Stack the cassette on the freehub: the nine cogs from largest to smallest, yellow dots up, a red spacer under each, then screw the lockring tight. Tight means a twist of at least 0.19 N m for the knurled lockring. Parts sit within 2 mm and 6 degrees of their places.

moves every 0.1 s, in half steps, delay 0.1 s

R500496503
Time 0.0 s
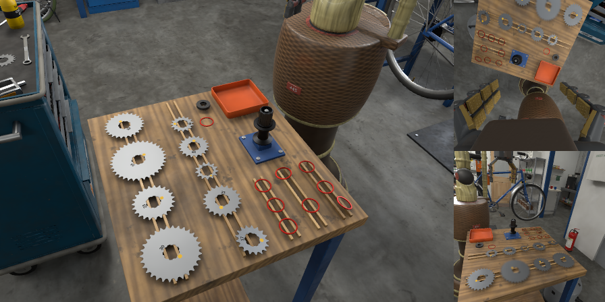C545 R522578438499600500428500570132e581473517

B502504500
B509513500
B517526500
B525538500
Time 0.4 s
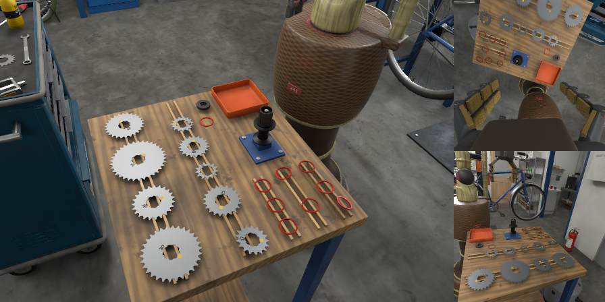C545 R522577435500600499428500570132e582473515

B530547500
B533551500
B532550500
B529545500
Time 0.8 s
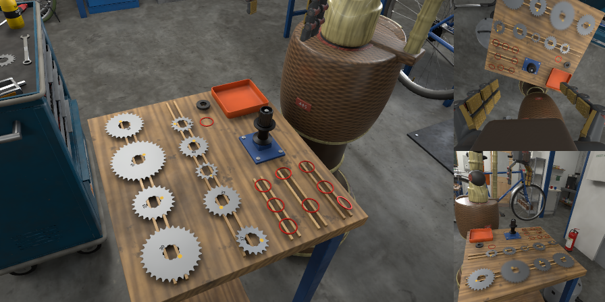C545 R528578411500600500428500570132e586473494

B524536500
B516524500
hold
R499496510
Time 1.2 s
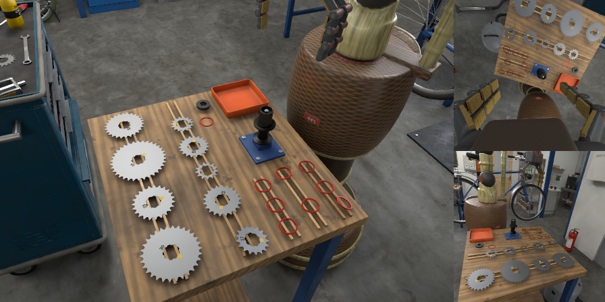C545 R531578396499600500428499570132e590473478

hold
hold
hold
hold
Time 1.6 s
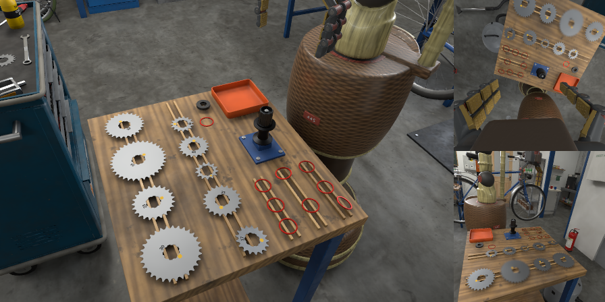C545 R531578398499600499428500570132e590473477

hold
hold
R500498506
R503508503500498500500
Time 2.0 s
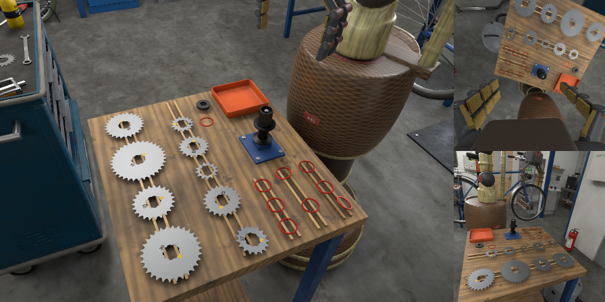C545 R531578397499600500428500570132e590473477

R504524501500496500500
R507554499500486500500
R510582498500474500500
R513602498500460500500
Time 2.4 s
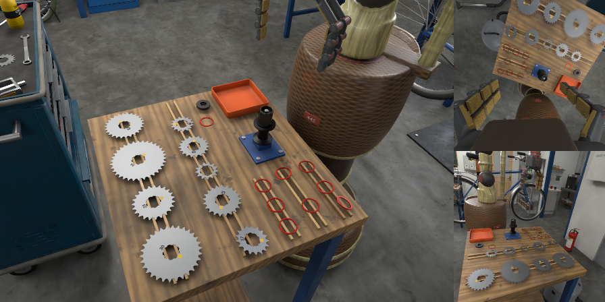C545 R532586396500600500424500565132e589474475

R511608500499450499500
R513612501497442500500
R513616501497438500460
R516616501499434501460
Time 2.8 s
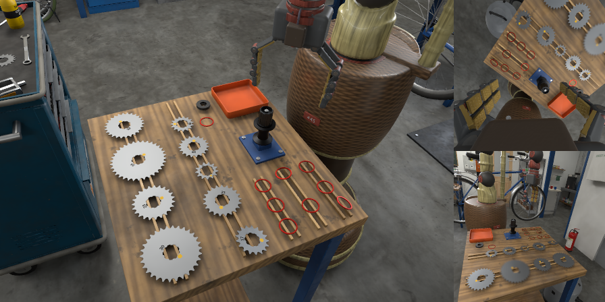C545 R534609395500600500406500534132e584477467

R516616501499434501460
R513614498497436500500
R511612500497442500500
R508602500497450500460
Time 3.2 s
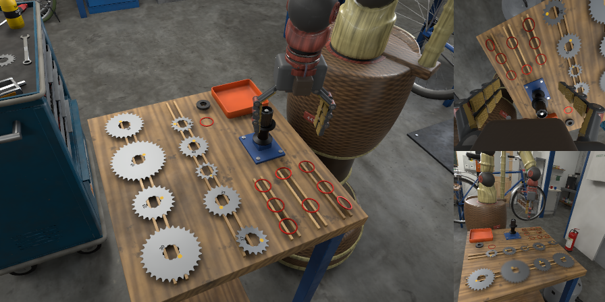C545 R537633395500600500401500489124e577484455

R508590500499460501460
R508574500499470501460
R507558501497480500460
R506538503497488500460
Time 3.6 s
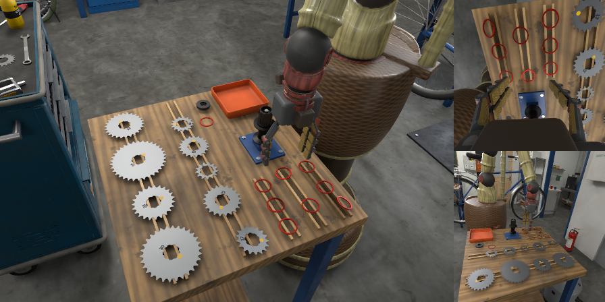C545 R539651394500600501407500463091e570493444

R503522503497494500500
R501508501500496500500
hold
hold
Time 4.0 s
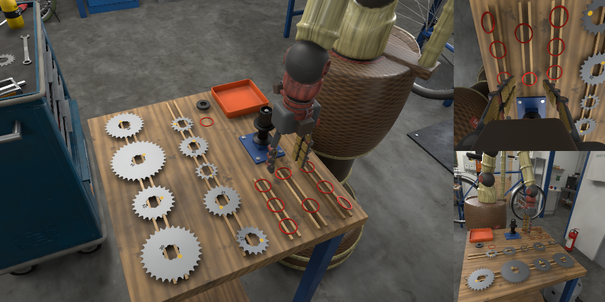C545 R540656394500600500409500459061e568496440

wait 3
R501496504
R500494506
hold
hold
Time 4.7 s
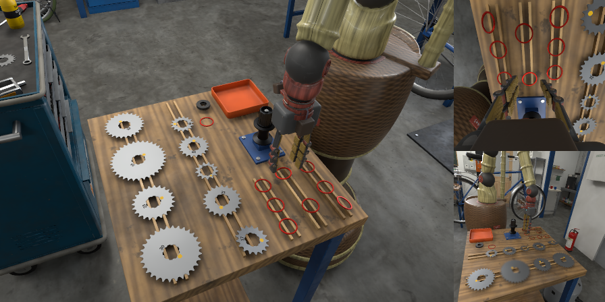C545 R540656395500600500409500459053e569496440

hold
R496496501497500486497
R494496500494500472500
R490500499494500472507
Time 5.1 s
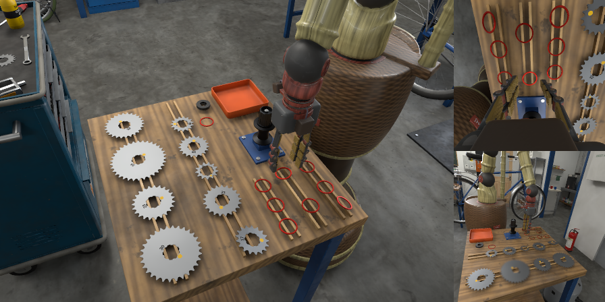C545 R540655395503600500409503459053e567496441

R493502499494500480500
hold
R503498503500500497500
R501498504500500500500
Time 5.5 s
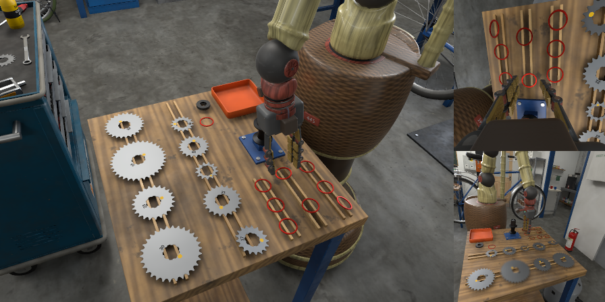C545 R538656394518598496410515459050e561499441

R500498503
hold
hold
R500500503
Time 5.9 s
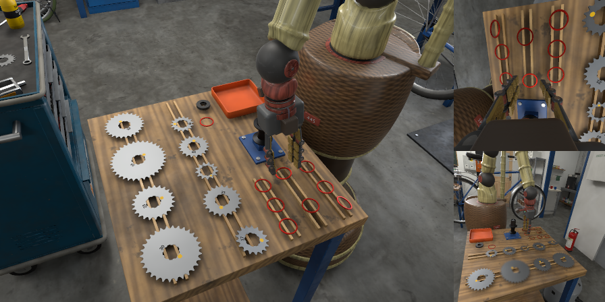C545 R538656394518598496410515459050e561499441

R500504503501500501500
R501508504
R503508503
R503510503
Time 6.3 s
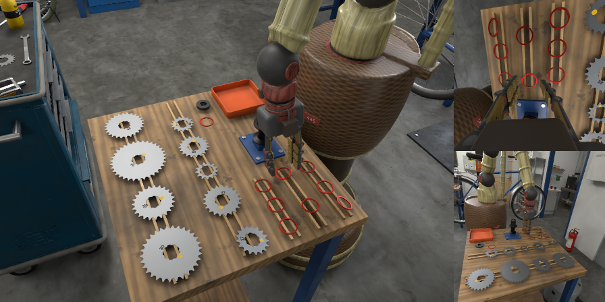C545 R538658394518598497410515459050e561500440

R501508501
R501508501
R501506501
R503506503
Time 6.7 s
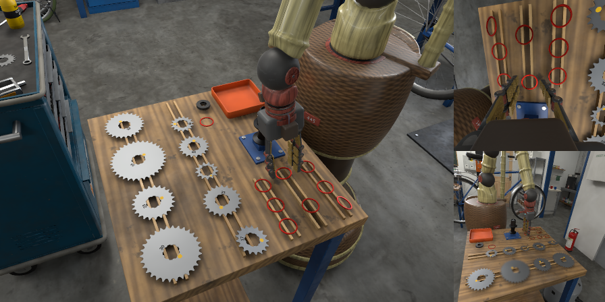C545 R539660394518598497410515459050e560501439

hold
R500500503
R500498503
hold
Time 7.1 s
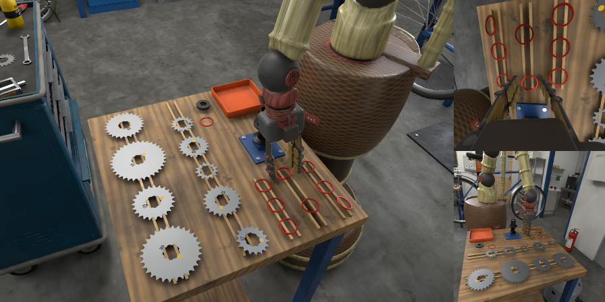C545 R539661394518598497410515459050e560502438

hold
R500496503499500501484
hold
R500496503500500500500
hold
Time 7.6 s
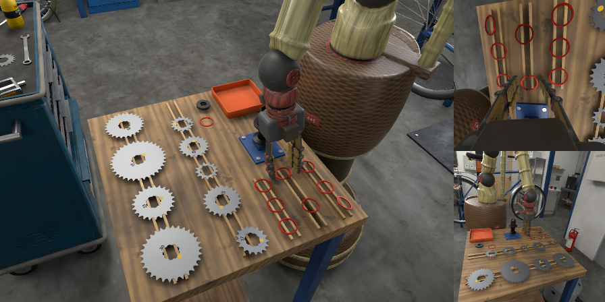C545 R539661394517598497410514459049e560502438

hold
hold
hold
hold
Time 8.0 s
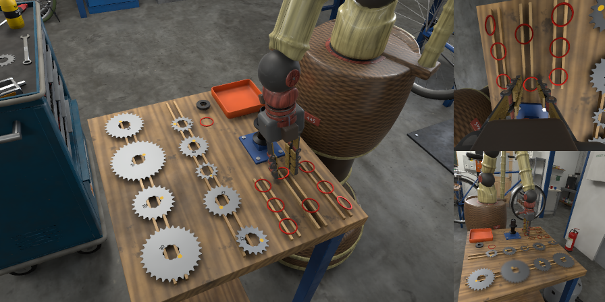C545 R539661394517598497410515459034e560502438

hold
hold
R501498501500500500519
hold
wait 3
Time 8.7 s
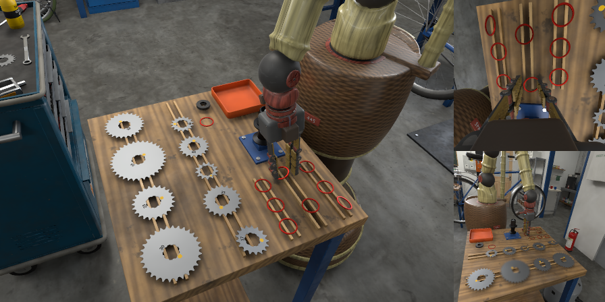C545 R539661394517598497410515459037e560502438

hold
hold
hold
R500492503
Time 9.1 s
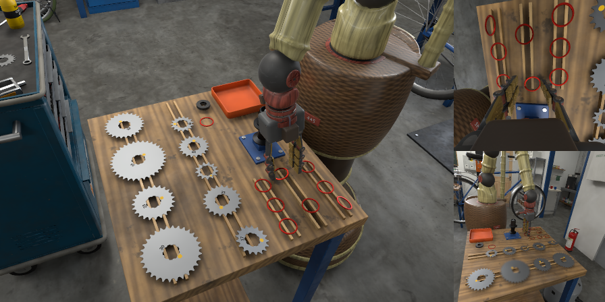C545 R539661394517598497410515459053e560502438

R499482504
R499474504
R500472503
R501478501
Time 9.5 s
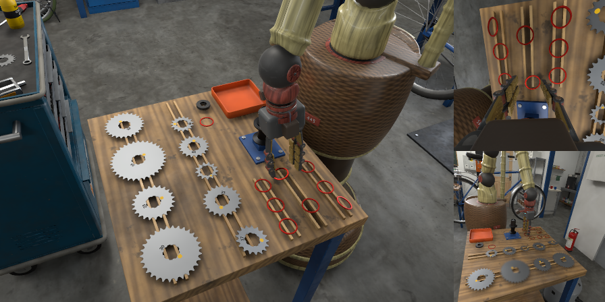C545 R539658394517598497410514459053e561500439

R501486501
hold
hold
R504490501500500506463
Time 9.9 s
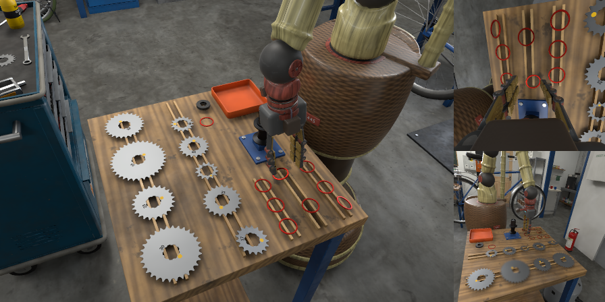C545 R539656394517598497410514459053e562499441

R510484498502500513500
R520482494503498523500
R525488491505498527500
R521498493503498520500
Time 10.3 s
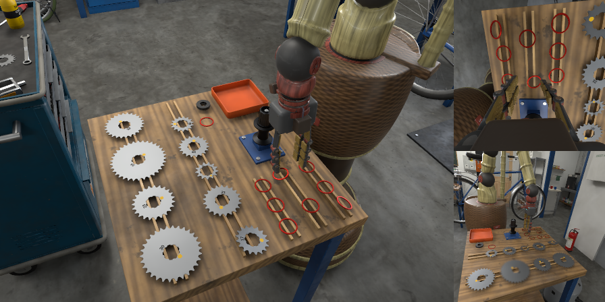C545 R542654393506600499409505458052e567496441

R510504496500498508500
R501504501
hold
hold
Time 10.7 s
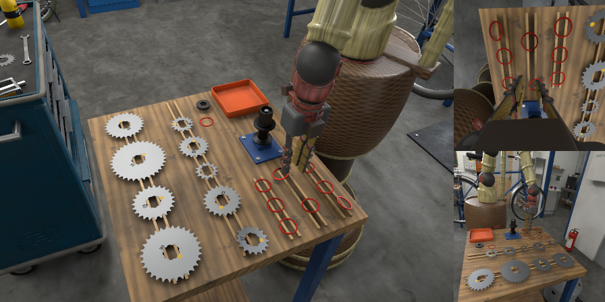C545 R544655392500600500410500457021e571495440

hold
hold
hold
R494502509500502500500
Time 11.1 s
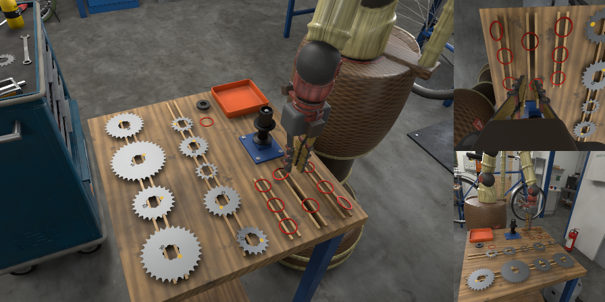C545 R544655392500600499410500457016e571495440

R493508516500504500500
R492514520500506500500
R493516518
R494518511
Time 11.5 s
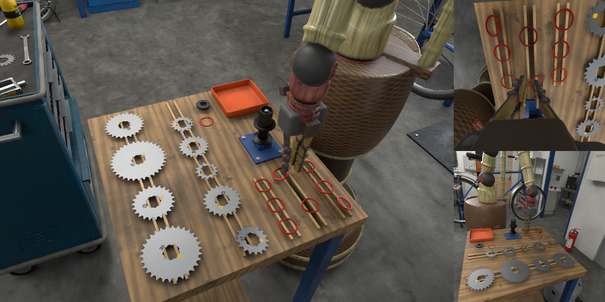C545 R543657394500600500408500460016e570496439

R497518506
R499512504
R501506504
R510500507
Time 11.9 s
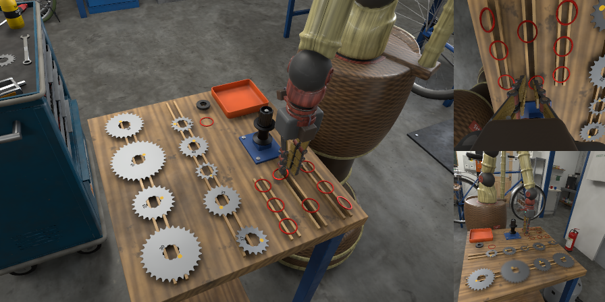C545 R542661395500600500408500460016e568498438

R520498511
R524496512
R521496512
R511496508
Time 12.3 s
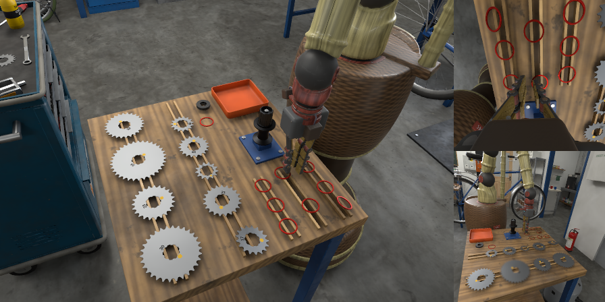C545 R546661397500600500408500460016e570498438

R501494504499502499500
R497488500
R494482500500502500537
R491478497500504500500
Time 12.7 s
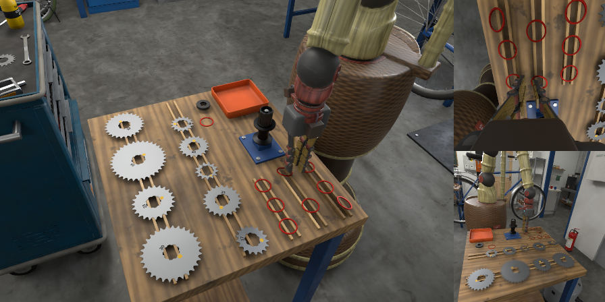C545 R546660397500600499408500461016e570497439

R489478497500510500500
R484482496500514500500
R483488495500516500500
R483494495500516500500
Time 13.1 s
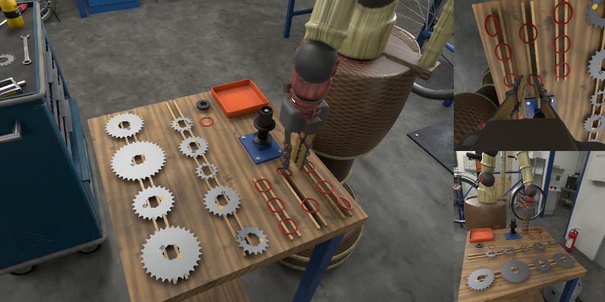C545 R544656396500600499405500468024e570495441

R484496496500514500500
R490496499
hold
hold
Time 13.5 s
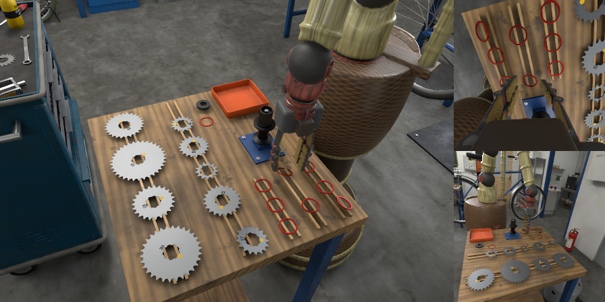C545 R541656395500600499403500475053e569496440

R500494503500508500463
R499492504500518500500
R496490504500534500500
R496492504500548500500
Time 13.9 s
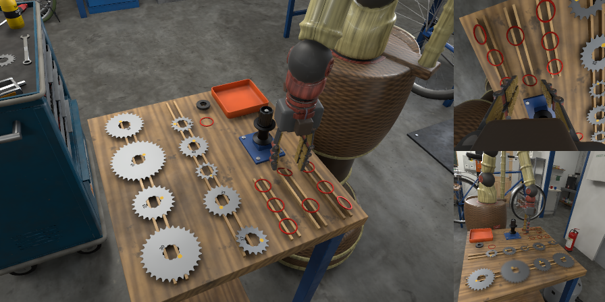C545 R541656395500600500401500483053e569496441

R496492504500560500500
R496492504500568500500
R496492504500570500500
R494494506500570500500
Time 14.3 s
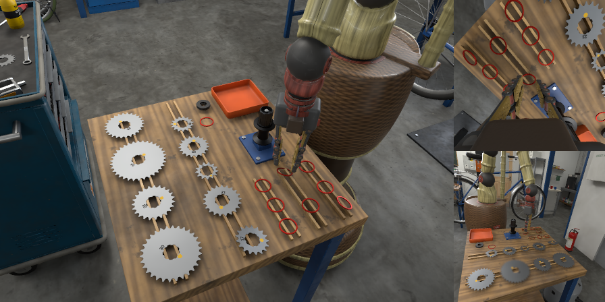C545 R540654395500600500404500527026e569495441

R493494504500570500500
R493494504500570500500
R494494503499570501500
R496496504499570501500
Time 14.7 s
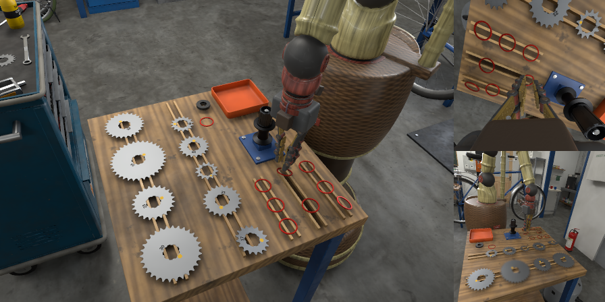C545 R539654395500600500428500569016e569495442

R494496506500570500500
R494496506500570500500
R493496504500570500500
R496496504500570500500
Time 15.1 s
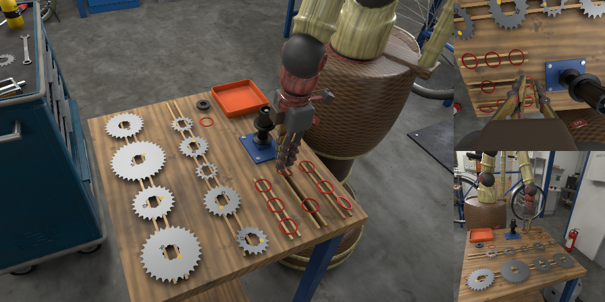C545 R537654396499600500470500595016e568495443

R496496504500570500500
R496496504500570500500
R496498504500570500500
R496498504500570500500
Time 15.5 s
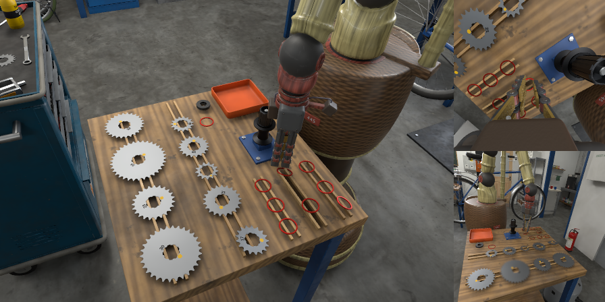C545 R536653396499600501519500598016e568495443

R494498506500570500500
R494498506499568501500
R496498504499562501500
R496500504500554500500
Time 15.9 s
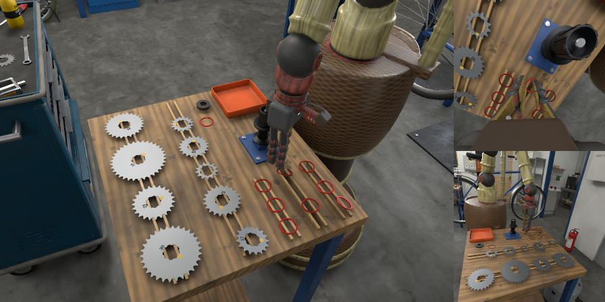C545 R535654397499600501563500578016e567495443

R496500504500544500500
R496500504500534500500
R499500501499524501500
R500500503500514500500
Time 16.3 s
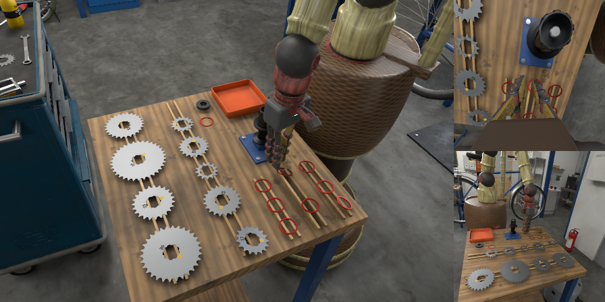C545 R534654397500600501583500556016e567496443

R500500503500506500500
hold
hold
hold
R506500494499502499500
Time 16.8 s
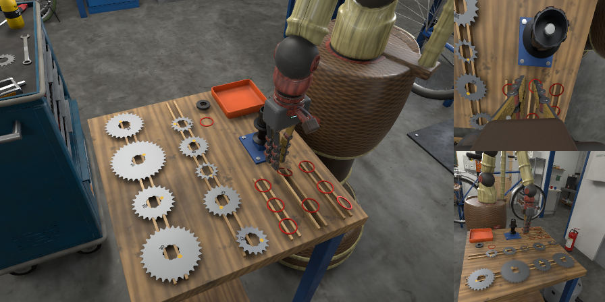C545 R534655397500600501585500552016e566496442

R510506487497504500500
R511512483499506501500
R510516484
R506518491500502500500
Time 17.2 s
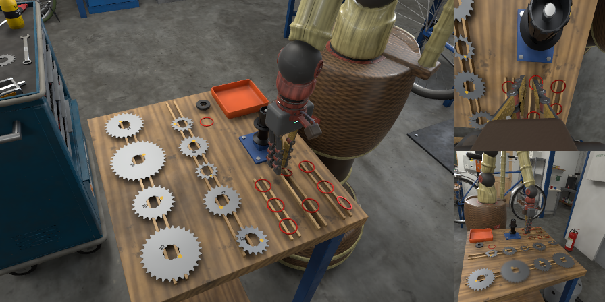C545 R536657394499600500587501550016e567497441

R503518500
R500512503499502499500
R499506501
R491500497
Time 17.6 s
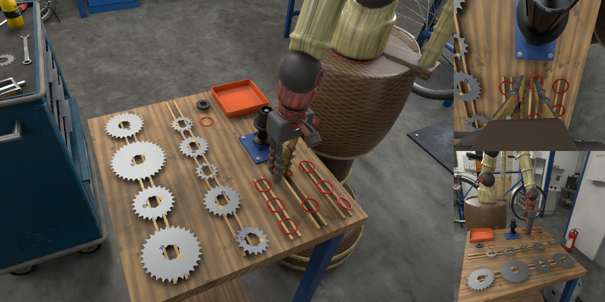C545 R536661393500600500587500549016e566500438

R484498493
R487496496
R496494501
R503486506
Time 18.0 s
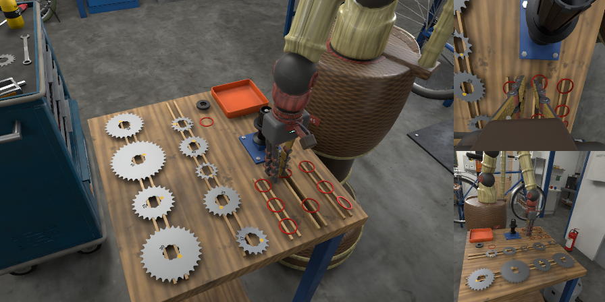C545 R534661392500600500587500549016e564501437

R506480506500502500537
R510478507500510500500
R513480510500518500500
R516482510500524500500
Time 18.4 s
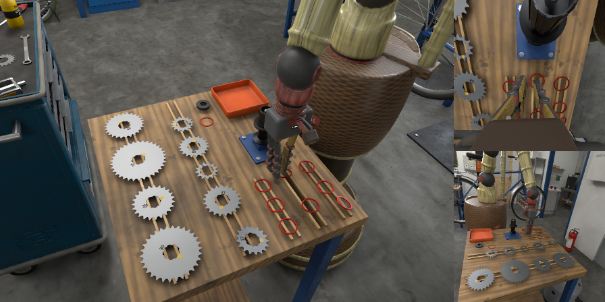C545 R536658393500600500589500545018e566499439

R516486510500524500500
R516494513500524500500
R514498511500524500500
R510498507500516500500
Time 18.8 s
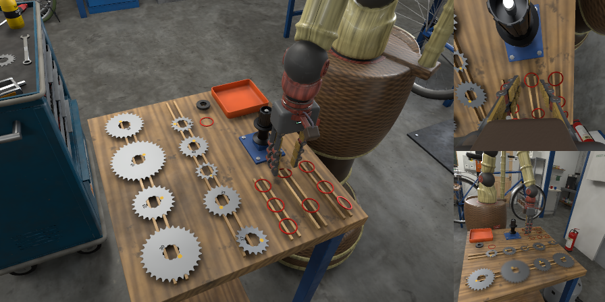C545 R539656395500600500596500529050e568497441

R504496504
hold
hold
R500494503496494499497
R499490504493488499507
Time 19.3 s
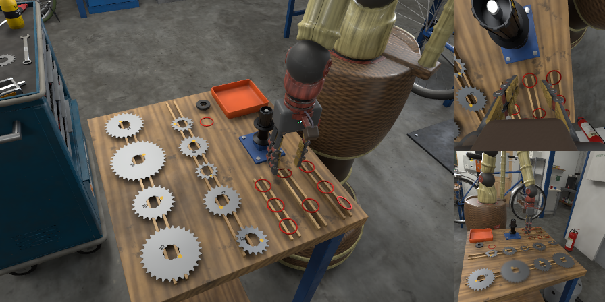C545 R539656395500600501597500525053e569496441

R499490507489478500500
R497494509487468499500
R497500509483462497500
R497504506480462495500
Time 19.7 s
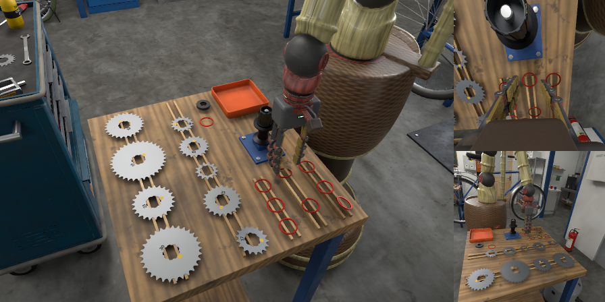C545 R539655395501600494592502538050e569495444

R499506507482468496500
R499504504484476496500
R500506503491484497500
R500506503496490499500
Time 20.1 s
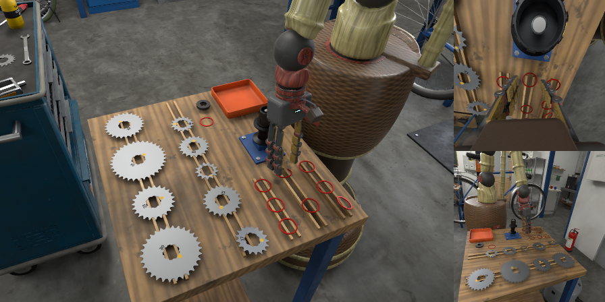C545 R539657396506598483581505558050e567497449

hold
hold
R501498504
hold
